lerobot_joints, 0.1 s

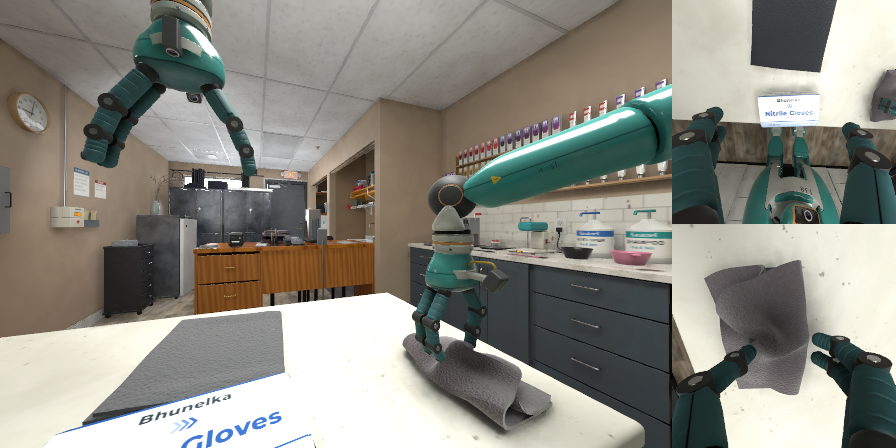R joints 91 77 -90 99 -82 72 128, 471 -329 914, 0 0 -100, -4 100 0, 61, tips 0 -40 145, 12 38 146, -12 38 146. L joints 118 39 -72 67 -72 106 -33, 504 53 1183, 0 0 -100, 0 -100 0, 126, tips 0 75 145, 12 -74 147, -12 -74 147. Torso joints 477. Head -20 0. Camera 193 -30 1104, 94 -33 0, -33 -94 0
{"right_j1.pos": 90.8, "right_j2.pos": 76.7, "right_j3.pos": -90.3, "right_j4.pos": 98.7, "right_j5.pos": -82.2, "right_j6.pos": 72.2, "right_j7.pos": 127.5, "right_grip.pos": 48, "right_thumb_x.pos": 0.0, "right_thumb_y.pos": -39.7, "right_thumb_z.pos": 145.5, "right_index_x.pos": 11.5, "right_index_y.pos": 38.5, "right_index_z.pos": 146.4, "right_middle_x.pos": -11.5, "right_middle_y.pos": 38.0, "right_middle_z.pos": 146.3, "left_j1.pos": 118.3, "left_j2.pos": 38.8, "left_j3.pos": -71.6, "left_j4.pos": 67.0, "left_j5.pos": -71.9, "left_j6.pos": 106.0, "left_j7.pos": -32.7, "left_grip.pos": 100, "left_thumb_x.pos": 0.0, "left_thumb_y.pos": 75.1, "left_thumb_z.pos": 145.4, "left_index_x.pos": 11.5, "left_index_y.pos": -74.0, "left_index_z.pos": 146.6, "left_middle_x.pos": -11.5, "left_middle_y.pos": -74.0, "left_middle_z.pos": 146.6, "t1.pos": 477.3, "pan.pos": -19.5, "tilt.pos": -0.2}

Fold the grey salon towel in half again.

{"right_j1.pos": 89.3, "right_j2.pos": 75.9, "right_j3.pos": -90.6, "right_j4.pos": 98.4, "right_j5.pos": -83.4, "right_j6.pos": 70.5, "right_j7.pos": 127.8, "right_grip.pos": 49, "right_thumb_x.pos": 0.0, "right_thumb_y.pos": -40.5, "right_thumb_z.pos": 145.5, "right_index_x.pos": 11.5, "right_index_y.pos": 39.4, "right_index_z.pos": 146.4, "right_middle_x.pos": -11.5, "right_middle_y.pos": 38.9, "right_middle_z.pos": 146.3, "left_j1.pos": 118.4, "left_j2.pos": 38.8, "left_j3.pos": -71.6, "left_j4.pos": 67.1, "left_j5.pos": -71.9, "left_j6.pos": 106.0, "left_j7.pos": -32.7, "left_grip.pos": 100, "left_thumb_x.pos": 0.0, "left_thumb_y.pos": 75.1, "left_thumb_z.pos": 145.4, "left_index_x.pos": 11.5, "left_index_y.pos": -74.0, "left_index_z.pos": 146.6, "left_middle_x.pos": -11.5, "left_middle_y.pos": -74.0, "left_middle_z.pos": 146.6, "t1.pos": 477.3, "pan.pos": -19.5, "tilt.pos": -0.2}
